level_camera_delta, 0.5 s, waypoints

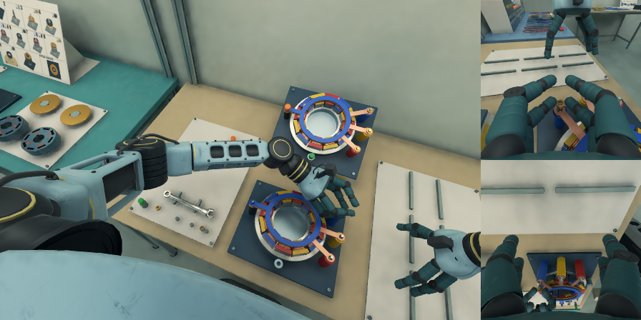R 379 543 97, -24 97 10, -38 0 -92, 112, tips 19 -66 132, 19 66 131, -19 66 131, -19 -66 131. L 261 530 207, 78 34 -52, -55 0 -83, 11, tips 18 13 131, 19 -14 131, -19 -14 131, -19 14 131. Base. Camera 1530, 0 83 55, 100 0 0

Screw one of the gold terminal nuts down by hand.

Rt500500500i500500500m500500500r500499500 L500502502500500500501t500500500i500500500m500500499r500500500 B500500500
